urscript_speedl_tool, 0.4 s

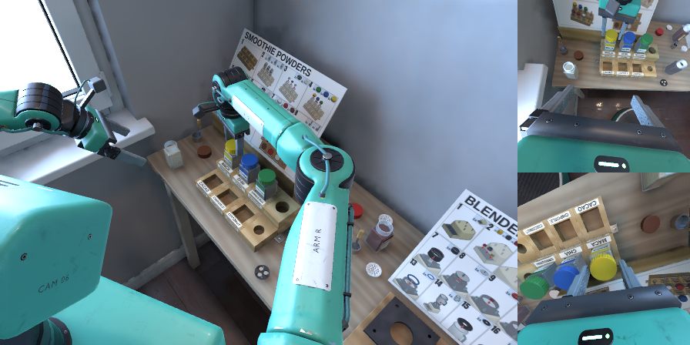R -59 680 708, 0 100 0, -51 0 86, 57. L -294 557 571, 52 79 33, 53 0 -85, 110. Base. Camera 1624, 2 75 66, 100 -2 0

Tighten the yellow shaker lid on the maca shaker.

speedl(in_tool([0.002, 0.001, 0.000, 0.01, 0.01, -1.94]), a=5) # right
rq_move(124) # right
speedl(in_tool([0.000, 0.000, 0.000, 0.00, 0.00, 0.00]), a=5) # left
rq_move(0) # left
set_base([0.000, 0.000, 0.000])
